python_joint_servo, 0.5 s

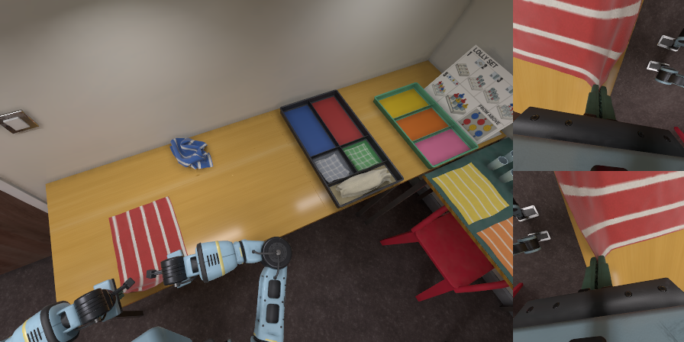R joints 133 36 -86 118 -91 93 -9, 475 -124 901, 20 0 -98, 98 0 20, 2. L joints 132 33 -85 117 -92 94 -6, 475 107 901, 20 0 -98, -98 0 -20, 2. Torso joints 296. Base. Camera 256 -275 1943, 41 -22 -89, -40 -91 4
right.servo_j([2.317, 0.630, -1.507, 2.058, -1.585, 1.618, -0.149])
right.gripper.move(0.002)
left.servo_j([2.296, 0.576, -1.482, 2.036, -1.600, 1.645, -0.112])
left.gripper.move(0.002)
torso.move(0.296)
base.move(0.000, 0.000, 0.000)

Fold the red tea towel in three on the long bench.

right.servo_j([2.322, 0.611, -1.492, 1.982, -1.521, 1.642, -0.199])
right.gripper.move(0.000)
left.servo_j([2.297, 0.565, -1.466, 1.967, -1.541, 1.664, -0.166])
left.gripper.move(0.000)
